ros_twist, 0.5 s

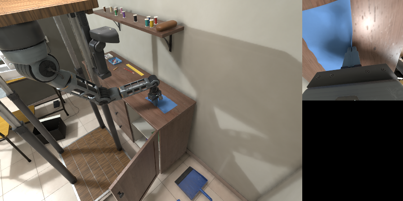R 357 566 818, 0 4 -100, 0 -100 -4, 2. Camera 1036 9 1650, -59 45 -67, 64 76 -5

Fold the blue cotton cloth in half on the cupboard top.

twist: {linear: {x: -0.001, y: -0.036, z: 0.000}, angular: {x: 0.57, y: -0.01, z: 0.00}}
gripper: {position: 0.000}
